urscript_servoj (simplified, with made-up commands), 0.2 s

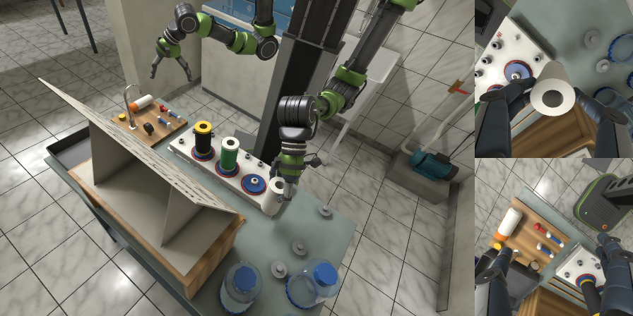R joints 36 -19 134 -11 -76 -165, 319 -420 202, 0 0 -100, -61 79 0, 126, tips 0 -75 145, 12 74 146, -12 74 146. L joints -11 8 105 -28 -83 -138, 555 177 193, 1 0 -100, 82 57 0, 50, tips 0 33 145, 12 -34 147, -12 -33 146. Torso joints 741. Base. Camera 971 207 750, -60 -25 -76, -51 85 12
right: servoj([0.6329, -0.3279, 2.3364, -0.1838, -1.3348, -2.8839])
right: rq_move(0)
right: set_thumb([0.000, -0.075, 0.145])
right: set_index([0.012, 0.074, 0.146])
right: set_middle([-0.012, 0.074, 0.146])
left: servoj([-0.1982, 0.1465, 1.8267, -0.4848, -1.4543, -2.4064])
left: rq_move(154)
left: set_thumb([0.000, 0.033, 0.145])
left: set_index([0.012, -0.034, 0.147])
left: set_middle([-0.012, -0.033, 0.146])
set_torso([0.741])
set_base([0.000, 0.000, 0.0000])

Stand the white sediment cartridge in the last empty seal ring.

left: servoj([-0.3398, 0.0842, 1.9186, -0.5457, -1.5485, -2.3095])
left: rq_move(184)
left: set_thumb([0.000, 0.011, 0.138])
left: set_index([0.012, -0.014, 0.142])
left: set_middle([-0.012, -0.014, 0.141])
